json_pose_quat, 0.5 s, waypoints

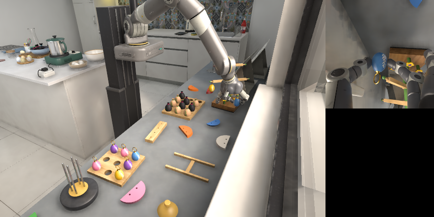R 672 63 918, 20 48 -85, -97 22 -11, 32, tips 0 -29 176, 30 105 171, 0 26 178, -30 105 171. Base. Camera 840 -1044 1451, -45 76 -48, 87 49 -3
{"arm": {"position": [0.672, 0.063, 0.918], "rotation": [0.241, -0.612, 0.743, 0.126], "gripper": 0.032, "thumb": [0.000, -0.029, 0.176], "index": [0.030, 0.105, 0.171], "middle": [0.000, 0.026, 0.178], "ring": [-0.030, 0.105, 0.171]}, "base": [0.000, 0.000, 0.000]}

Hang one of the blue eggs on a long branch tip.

{"arm": {"position": [0.676, 0.088, 0.904], "rotation": [0.252, -0.584, 0.760, 0.136], "gripper": 0.017, "thumb": [0.000, -0.027, 0.175], "index": [0.030, 0.106, 0.170], "middle": [0.000, 0.020, 0.176]}}
